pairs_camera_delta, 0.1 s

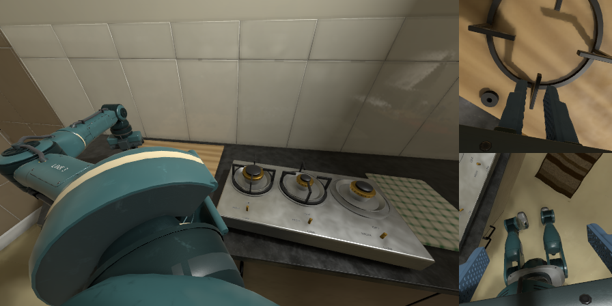R 377 12 13, 0 83 56, 50 49 -72, 110. L -416 27 671, 0 83 57, 95 -17 25, 20. Base. Head 60 34. Camera 496, 0 -83 -56

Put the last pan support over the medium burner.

R: position x=+0 y=+0 z=+0 | L: position x=+1 y=+1 z=+1 rotation rx=+0.1 ry=+0.0 rz=+0.0
